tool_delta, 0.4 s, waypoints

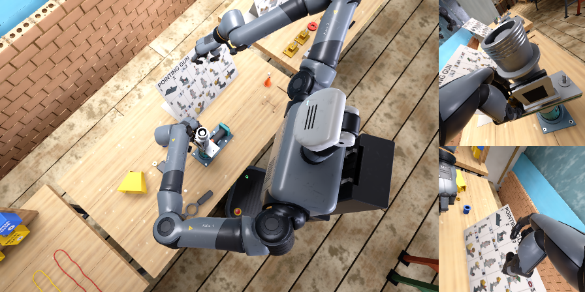R -54 968 664, -1 100 0, -100 -1 -6, 16, tips 17 24 108, 26 68 109, 6 44 75, -13 40 66. L -112 1122 396, 6 100 -6, -51 -2 -86, 29, tips 17 -24 124, 26 -70 125, 6 -69 124, -13 -41 65. Base. Camera 1302, 0 96 29, 100 0 0

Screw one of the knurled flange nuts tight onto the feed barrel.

R500500500500500500499t500500500i500500500m500500500r500500500 L501499500503501480501t500500500i500500500m500500500r500500501 B500500500
